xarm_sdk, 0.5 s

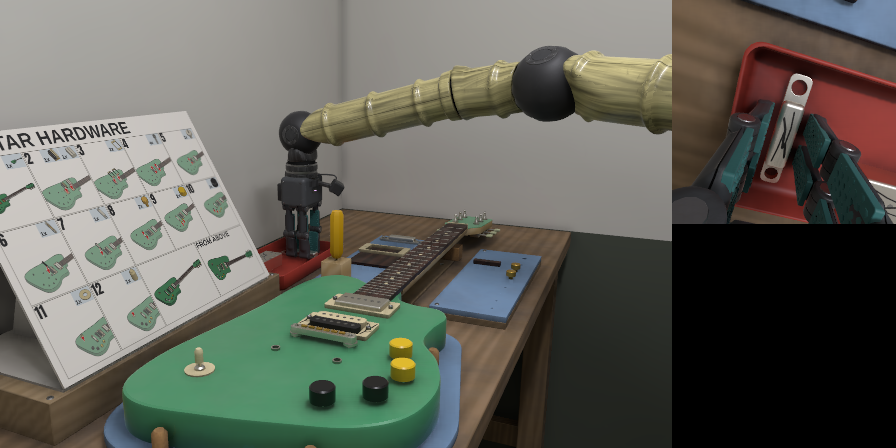R 954 -620 14, 0 0 -100, 11 99 0, 30. Base. Camera 469 568 379, 32 -92 -24, -94 -33 0
arm.set_servo_cartesian([954.5, -619.9, 14.1, -179.9, -0.1, 173.5])
arm.set_gripper_position(225)
base.move(0.0, 0.0, 0.0)

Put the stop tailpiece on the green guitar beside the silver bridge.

arm.set_servo_cartesian([953.1, -619.9, 73.4, -179.9, -0.1, 173.4])
